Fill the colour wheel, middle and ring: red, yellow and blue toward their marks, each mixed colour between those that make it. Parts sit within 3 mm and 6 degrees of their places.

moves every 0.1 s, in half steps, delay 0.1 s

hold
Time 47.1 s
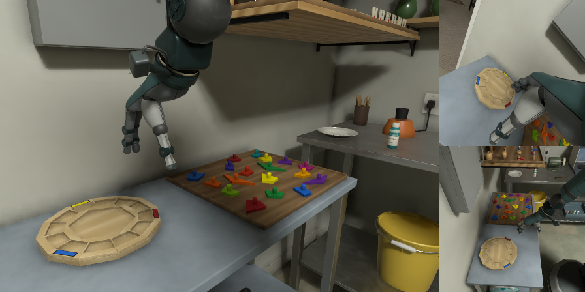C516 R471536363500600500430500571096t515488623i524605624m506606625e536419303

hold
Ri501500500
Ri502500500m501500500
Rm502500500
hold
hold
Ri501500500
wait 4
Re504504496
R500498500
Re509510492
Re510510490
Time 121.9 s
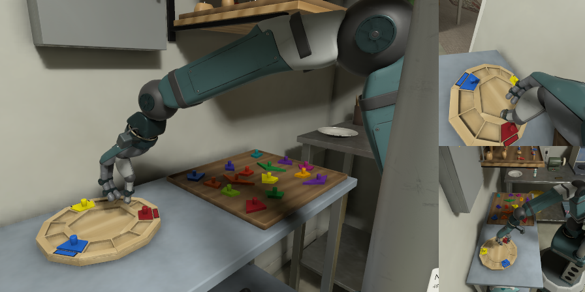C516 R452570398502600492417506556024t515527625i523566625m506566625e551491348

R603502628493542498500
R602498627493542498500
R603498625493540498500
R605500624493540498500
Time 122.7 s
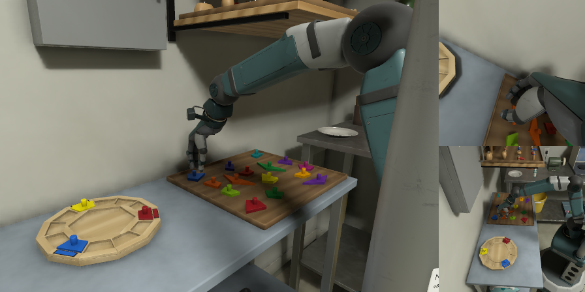C516 R490570444495598482460514591024t515528625i523566625m506566625e557492358

R553506554500516500500
R530508532500508500500
R514504515500504500500
hold
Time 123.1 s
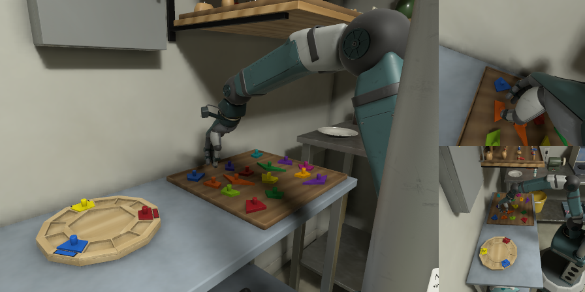C516 R497571452494598482467515593024t515528625i523566625m506566625e557493361

hold
hold
R501500501
hold
R501500501
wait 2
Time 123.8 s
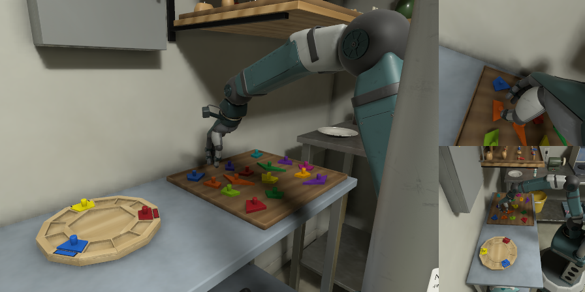C516 R498571452494598482468515593024t515528625i523566625m506566625e557493362

hold
R497522500
R494544500
R494554500
R499546499
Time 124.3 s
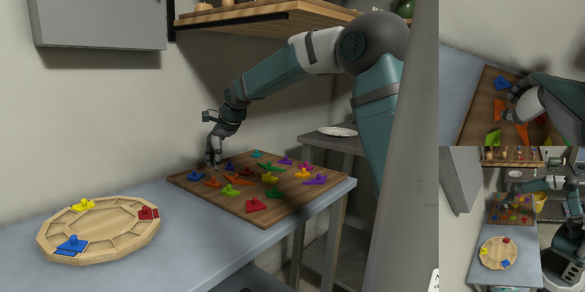C516 R497577452494598482468515593024t515528625i523566625m506566625e556494364

R500536500
R501528501
R501514501
R500504500
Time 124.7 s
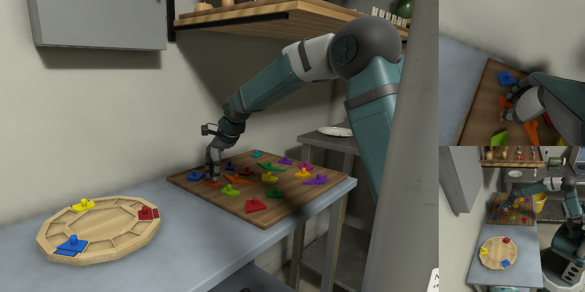C516 R497584452494598482467515593024t515528625i523566625m506566625e555495366

Rm501501501
R500502500t500505500i500496501m501496501
hold
R500502500t500505500i500495500m500495500
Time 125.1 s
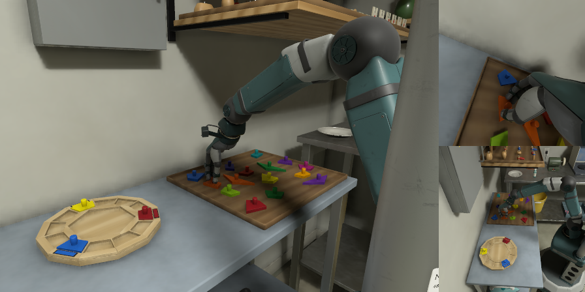C516 R497584452493598482467515593018t515531625i524564626m507563625e555495366

R500502500t500505500i500493500m500494500
Rt500500499i500493500
Ri500493499m500495500
Rt500499500i500493499m500495500
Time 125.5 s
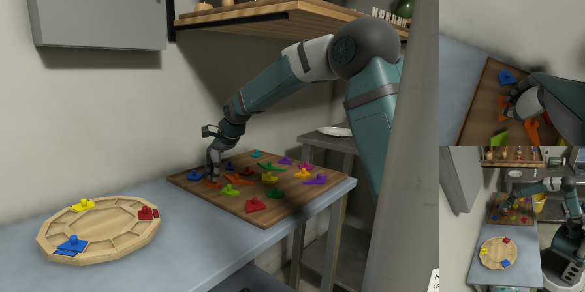C516 R497584452494598482467515593010t515532624i524557626m507557625e555495366

R500500500t500502500i500498500m500499500
Rt500506499i500499499
hold
R500496500t500506499i500498499m499499499
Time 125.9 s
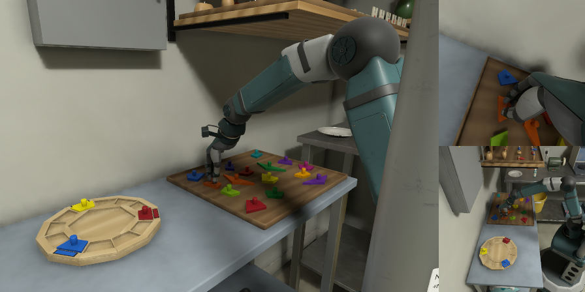C516 R497584452494598482468515593007t515533624i524554625m507556625e555495366

R500488500m499498499
R500476500i499497500m500497499
R499464499
R500458500
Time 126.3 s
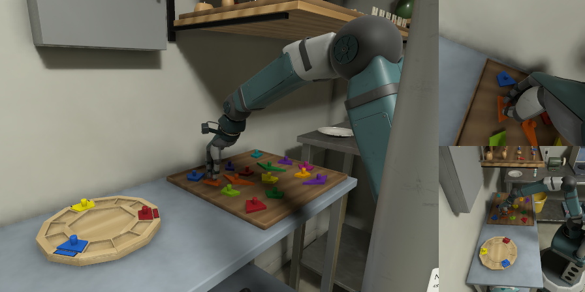C516 R497580452493598482468515593006t515534624i524554626m507556625e556494364

R500460500
R500472503
R501486501
hold
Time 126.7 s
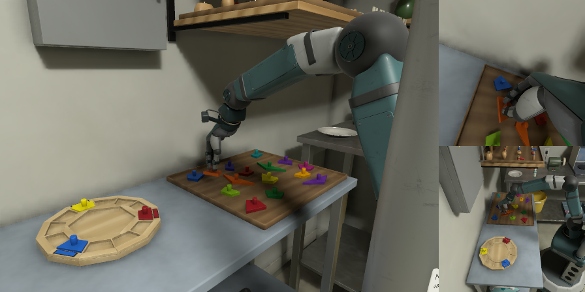C516 R497574453494598482468515593006t515534624i524554626m507555625e557494363

hold
hold
R499492499500496497500
R495484494502492496500
R484482485502478490500
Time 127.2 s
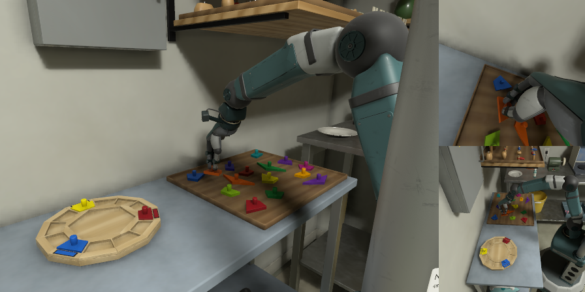C516 R497573452495598482466515593006t515534624i524554626m507555625e557494363

R471490472502460482500
R458500460501438472500
R448504450503422468500
R441502443503412465500
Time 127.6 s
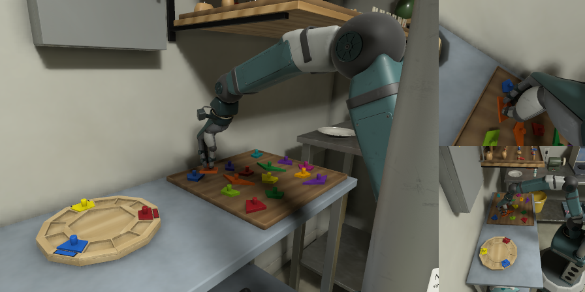C516 R493571448511598484445519581006t515534624i524554626m507555625e554494363

R440500438503406465500
R440498433503404468500
R440498430502402470500
R442500431501402472500
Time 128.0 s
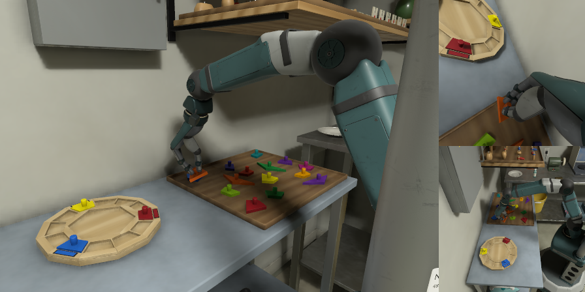C516 R481571435541591507411538527006t515534624i524554626m507555625e545497363

R443504433500402473500
R446506433499404476500
R449504433498404477500
R451502436498404477500
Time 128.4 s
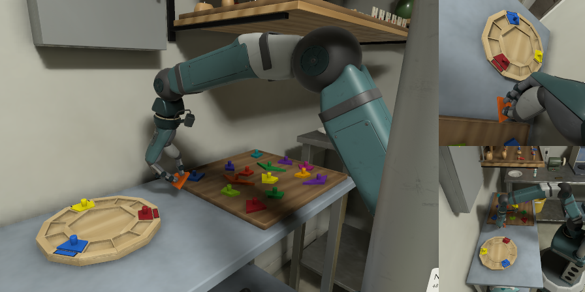C516 R471571424543583535419552473006t515534624i524554626m507555625e539499362

R450502437496402479500
R451500439495402480500t502504499i499497499
R454500439494404481500
R454498442491406481500
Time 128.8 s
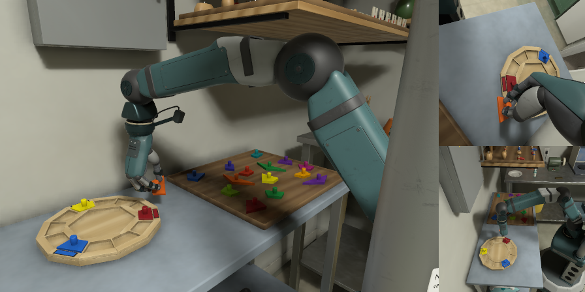C516 R459571411519580558470561426006t515534624i524554626m507555625e530503359

R454498445489406483500
R454498447486408485500
R457500448485410487500
R461508452485418487500
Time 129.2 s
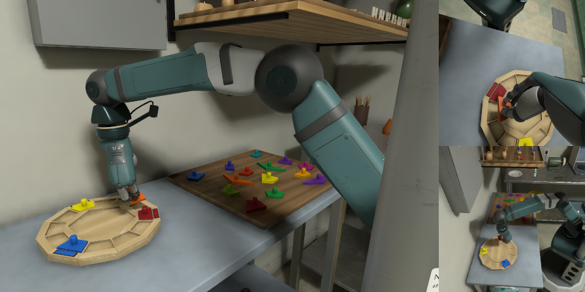C516 R450571400493583556523556420006t516533625i524554626m507555625e524506357

R463516461485430490500
R473524474489450494500
R484528482492468497500
R493524493
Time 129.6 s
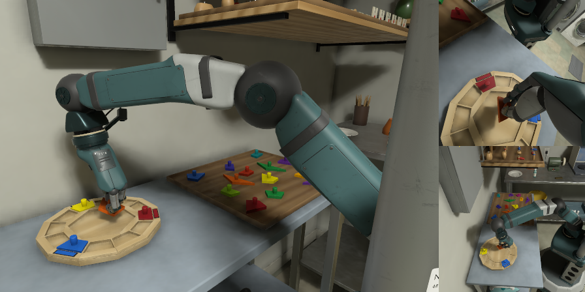C516 R442574391476589539563545437006t516533625i524554626m507555625e517512356

R497518500t500504499m500499500
R499516501500500500500
R499516501
R494516503
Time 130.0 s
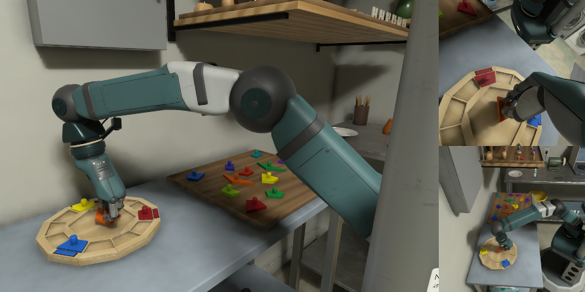C516 R440579390474590536567544440006t515534624i524554626m507556626e515513356

R491514508
R488514511
R490516510500502500500
R494510505
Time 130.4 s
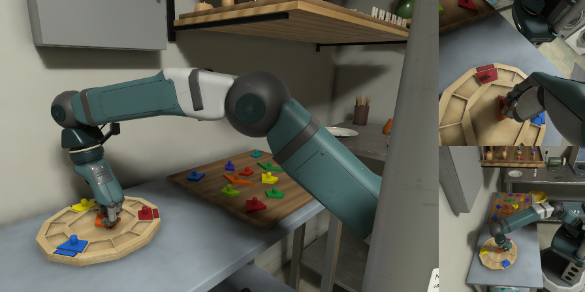C516 R438582392474590536567543440008t515532625i523553626m507555626e513516357

hold
R497506503t500507498i500500499
hold
Rt500505499
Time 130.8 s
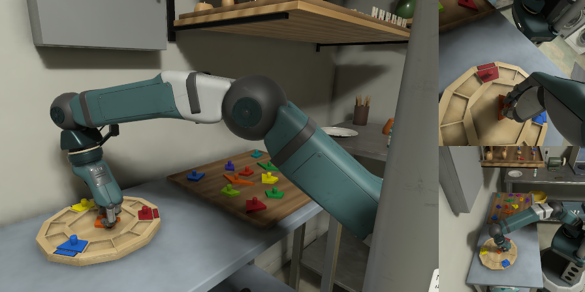C516 R438582392475590536567543440008t515531625i523552625m507555625e513516357

R499502501t500502500i500499501
R499498501t500499500i500501501m500501500
R499494501t500497500i500503500m500504500
R499490499t500495500i500506500m500506500
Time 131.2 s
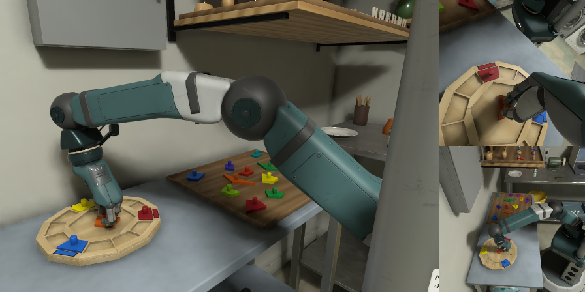C516 R438582393475590536567543440010t515530625i524553626m507556625e513516357

R500482497t500492499i500514500m500511500
R500474497501504501500t500497499i500511500m500508500
R499470499504514504500t500501499
R499474499510530507500
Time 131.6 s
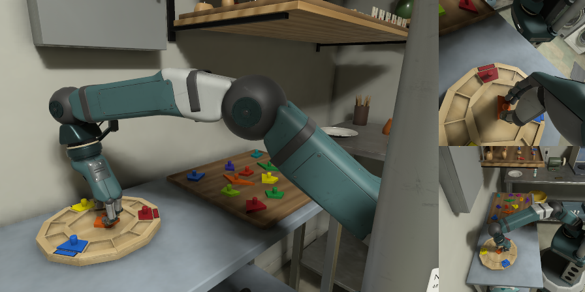C516 R438578392475589537565544439027t515524624i523565625m507566625e514515357

R497486497514550512500
R497496497516568518500t500501500
R496500498516582523500
R496500498513588526500
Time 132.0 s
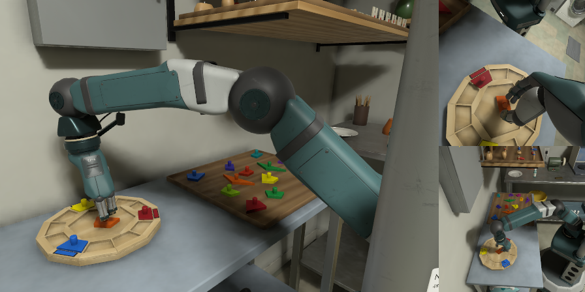C516 R438575392482584551540554426025t515527624i523566625m507566625e516512355

R496500498509590527500
R494502500505592528500
R494500503500594530500
R496498504496594531500
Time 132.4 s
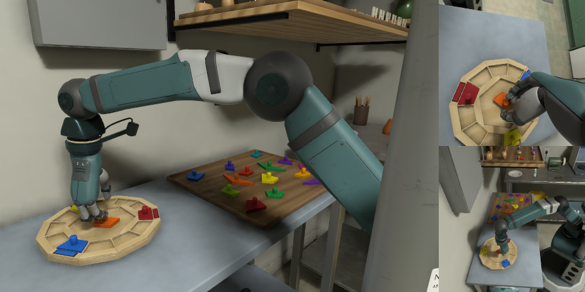C516 R437575393507579561471560426025t515527624i523566625m507566625e522507353

R496496504492594532500
R496496504489592535500
R497496506485592536500
R500496506480592540500
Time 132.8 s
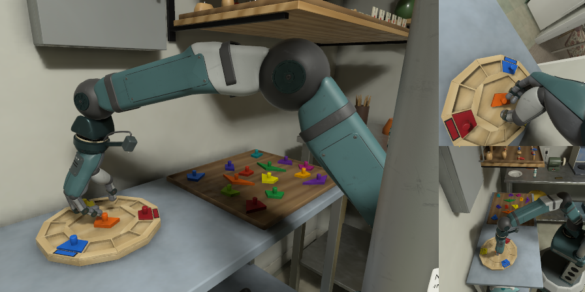C516 R437575393523585548424546454025t515527624i523566625m507566625e527503353

R503496506476590542500
R503496506473586542500
R504498507473578539500
R505498506476566536500
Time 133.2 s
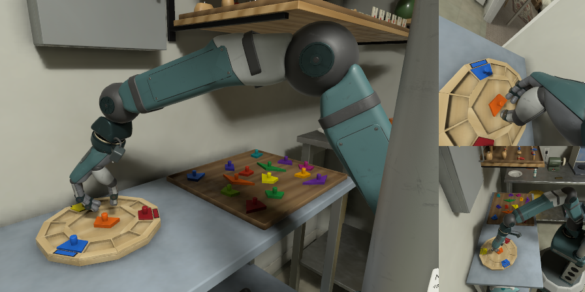C516 R437575394519596518402518507025t515527624i523566625m507566625e535498352

R506500503481546526500
R503500503488528517500
R501502501494514508500
R500500500
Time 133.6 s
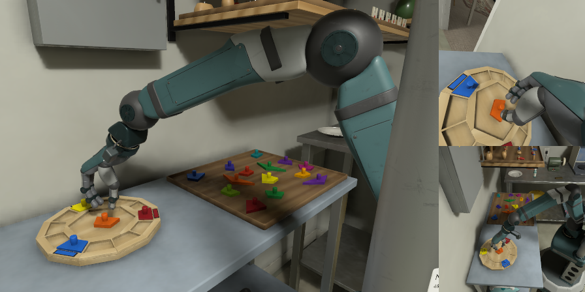C516 R437575394502600500409502541025t515527624i523566625m507566625e541495350

hold
hold
R499518501
R499534501
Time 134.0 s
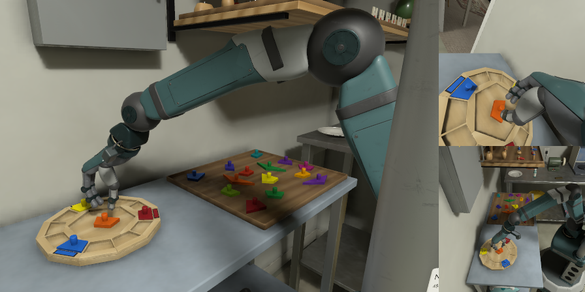C516 R437575394501600499409502542025t515527624i523566625m507566625e540495350

R497538500
R500528497
R503514497
hold
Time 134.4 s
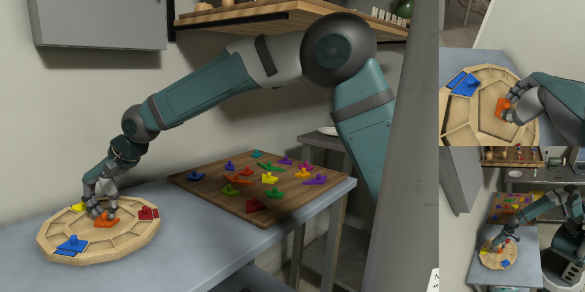C516 R437581394502600499409502542025t515527624i523566625m507566625e539496351

hold
Rt500504500i500496500m500495500
R499500501
Rt500504500i500496500m500495500
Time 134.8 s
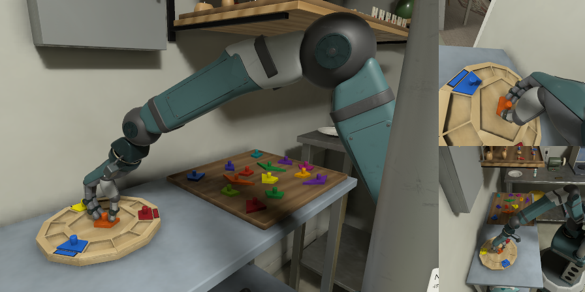C516 R437582394502600499409502542019t515529624i523564625m507563625e539496351

R499500501t500504500i500496500m500495500
Ri500496500m500495500
Rt500504500i500495500m500495500
Rt500504500i500495500m500495500
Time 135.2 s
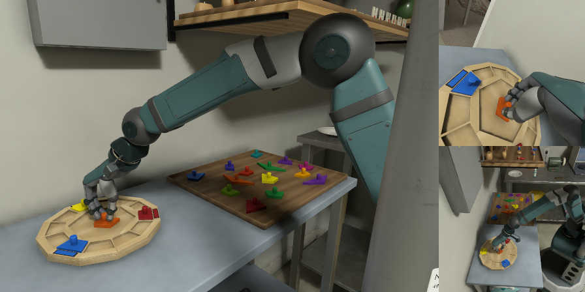C516 R437582394502600499409502542010t515533624i524559625m507557625e538496351

Rt500504500i500495500m500494500
Rt500501500i500499500m500499500
Rt500504498i500499499m499499498
hold
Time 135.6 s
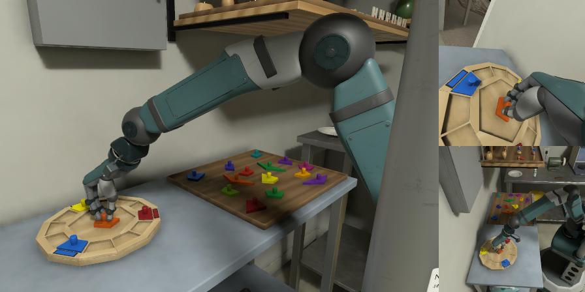C516 R437582394502600499409502542007t515534625i524557626m507555626e538496351

Rt500506499i500497499m500496499
R500498500i499496499
R500492500
R500486500
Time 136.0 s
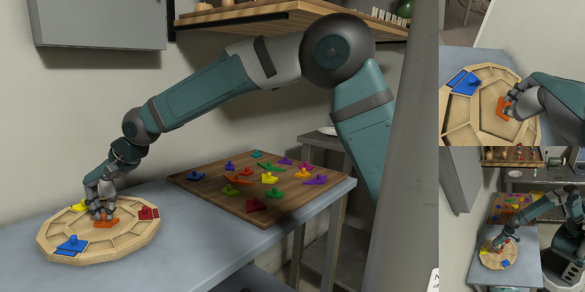C516 R437582394502600499409502542006t515535625i524556625m507554626e538496351

R501480510
R503478527500504500500
R509486554501508501500
R516498576504512502500
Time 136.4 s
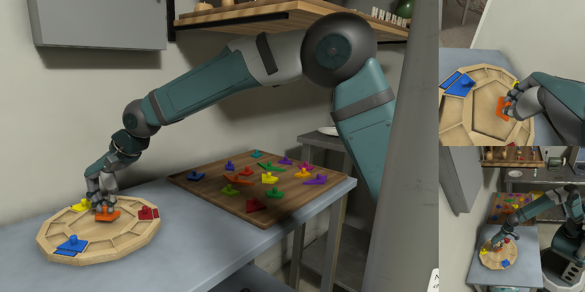C516 R437578397501600500410501543006t515535625i524556625m507554626e539496351

R521504593504512502500
R519504597504512502500
R514504577503510500500
R508504550503506500500
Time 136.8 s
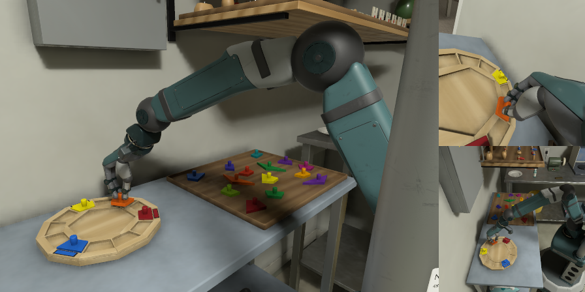C516 R441579416501600502414500552006t515535625i524556625m507554626e537499358

R505502526
hold
hold
hold
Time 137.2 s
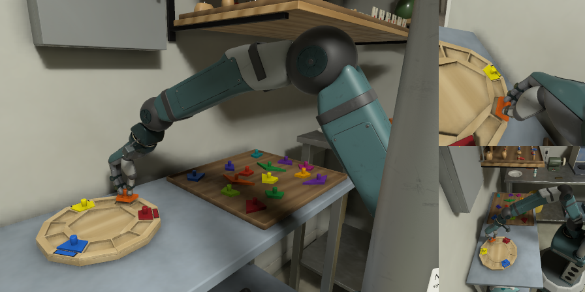C516 R441579420501600503415499552006t515535625i524556625m507554626e537499359

R500502503499504501500
R498504504
R497508503499504501500
R499510501
R500508497500500500500
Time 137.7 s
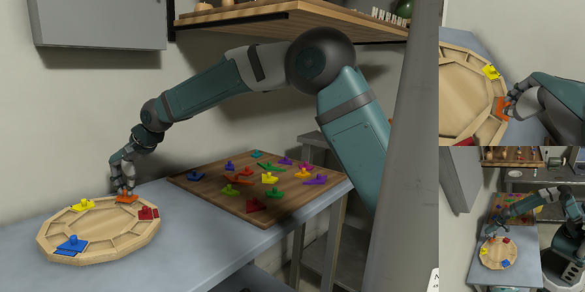C516 R441580420500600502416499554006t515535625i524556625m507554626e536500360

R499504493t501506498m499498499
R496500487500498500500
R495498486500498500500
R495498486500498500500
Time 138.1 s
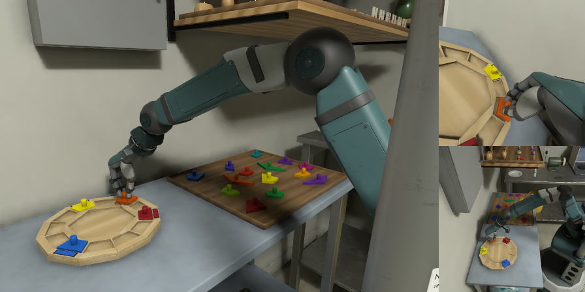C516 R440581418500600502416499554005t515535624i524556625m506553625e536499359

R498500489500498500500
R500504494
R501508499
hold
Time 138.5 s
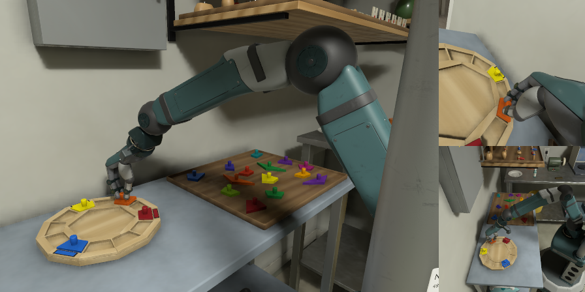C516 R440581417500600502415499553005t515535624i524557626m506553625e537499359

hold
hold
Rt501504499i499497499m500499499
Rt500501500i500499500m500499500
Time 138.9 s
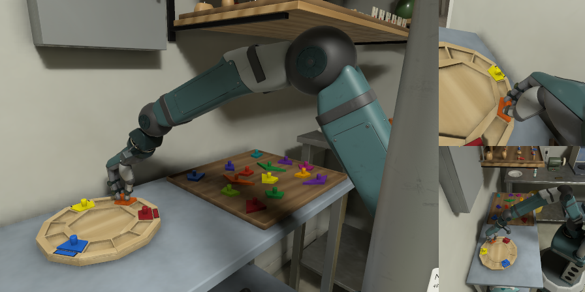C516 R440581417500600502415499553005t515536624i524557626m506554625e537499359

Rt500499500i500501500m500501500
Rt500497500i500503500m500503500
Rt500495500i500505500m500506500
Rt501491500i500510500m500514500
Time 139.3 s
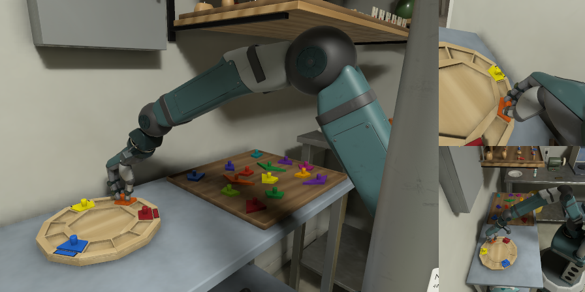C516 R440581417500600502415499553009t514533624i524559626m506555625e536499359

Rt501494500i500507500m500514500
Rt501497500m500507500
Rm501501500
Rm501498500
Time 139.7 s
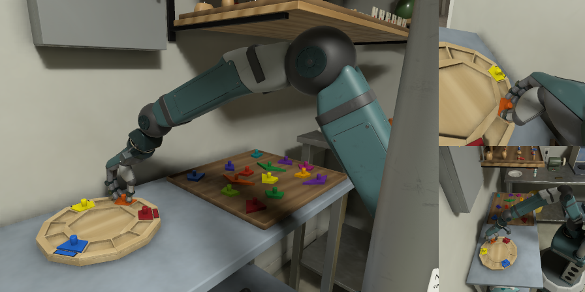C516 R440582417500600502415499553026t515527624i524566626m506568625e536499359

hold
R500498500m500499500
R500492500
R500476500
R503458503
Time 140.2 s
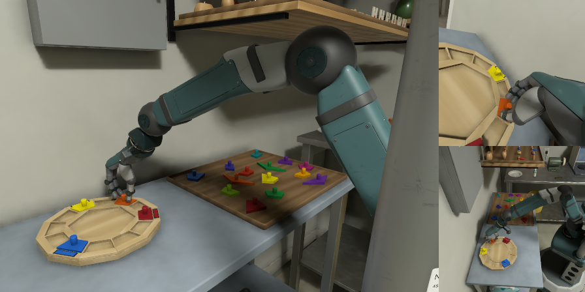C516 R440580417500600502415499553025t515527624i524566626m507566625e537499359

R505448512500502500500
R505448517500504500500
R502466514
hold
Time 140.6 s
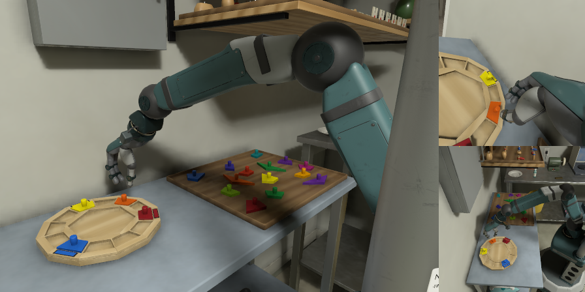C516 R441570419500600502416499554025t515527624i524566626m507566625e539498358

hold
hold
hold
R515500502499502499500
R535500505499504499500
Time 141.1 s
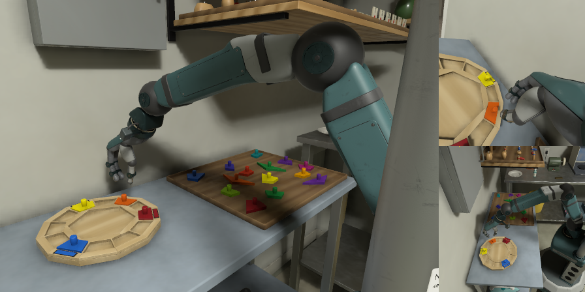C516 R441570419500600502416499554025t515527624i524566626m507566625e539498358

R567496514499510499500
R597494519497514497500
R625496526496518496500
R639498529496522496500
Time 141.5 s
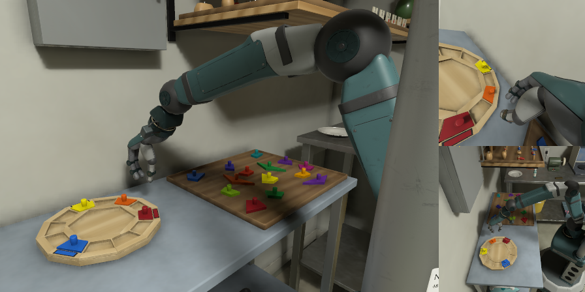C516 R459570423502600500421501562025t515527624i524566626m507566625e550493354

R646500531495524494500
R649500528495526494500
R649500528495528494500
R653500529495530494500
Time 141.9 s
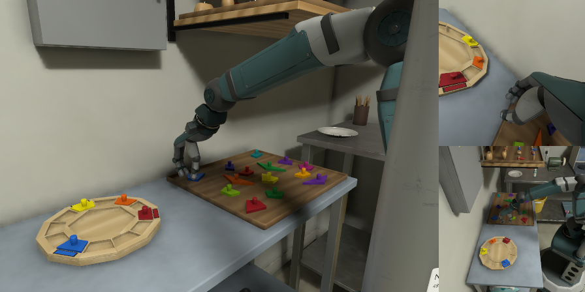C516 R488570427504600496434505575025t515527624i524566626m507566625e563489347

R656500529493534496500
R658500528493536496500
R656502527493536496500
R649506525493534496500
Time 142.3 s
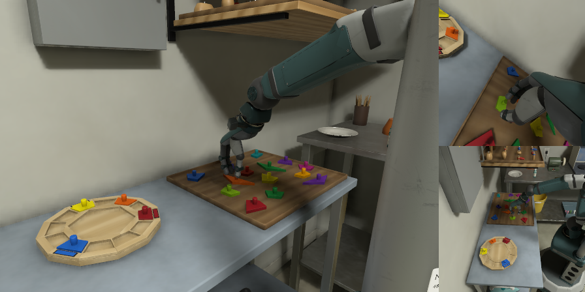C516 R518570432504599491454510588025t515527624i524566626m507566625e571487339

R631506523494532497500
R607506521497526497500
R573504517497516497500
R543502511499510499500
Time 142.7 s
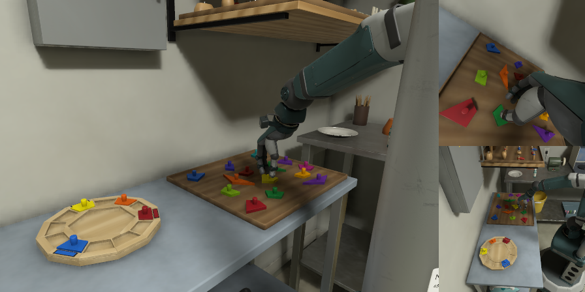C516 R538571435504599487471513595025t515527624i524566626m507566625e573487335

R522500506
hold
hold
hold
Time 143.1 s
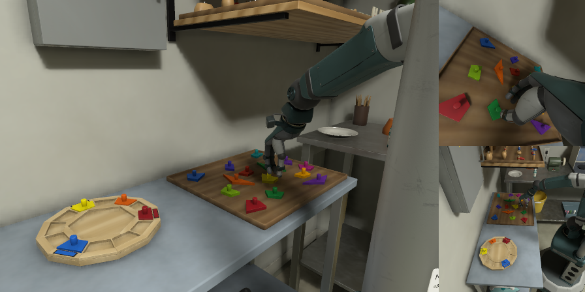C516 R541571436504599487473514595025t515527624i524566626m507566625e573487335

R503522497
R504544496
R503550494
R503542494
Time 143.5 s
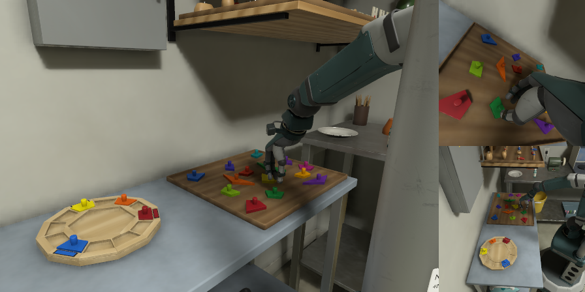C516 R541578435504599487473514595025t515527624i524566626m507566625e573487337

R500536494
R500528497
R500516497
hold
